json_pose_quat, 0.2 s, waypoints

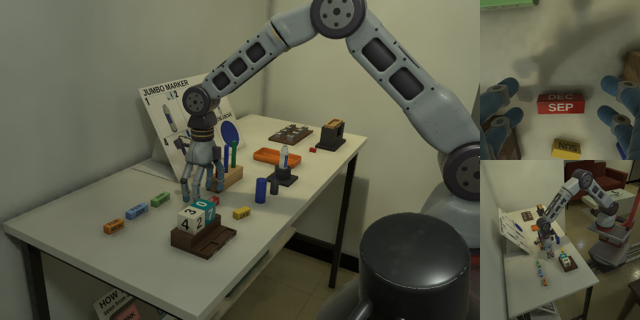R 894 -167 41, -4 3 -100, -46 -89 -1, 86, tips 19 -51 147, 18 51 147, -18 51 147, -18 -51 147. Base. Camera 780 825 536, 2 -93 -37, -100 -4 5
{"arm": {"position": [0.894, -0.167, 0.041], "rotation": [0.009, -0.972, 0.234, 0.022], "gripper": 0.086, "thumb": [0.019, -0.051, 0.147], "index": [0.018, 0.051, 0.147], "middle": [-0.018, 0.051, 0.147], "ring": [-0.018, -0.051, 0.147]}, "base": [0.000, 0.000, 0.000]}

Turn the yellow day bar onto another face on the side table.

{"arm": {"position": [0.891, -0.166, 0.091], "rotation": [0.009, -0.971, 0.236, 0.022], "thumb": [0.019, -0.050, 0.147]}}
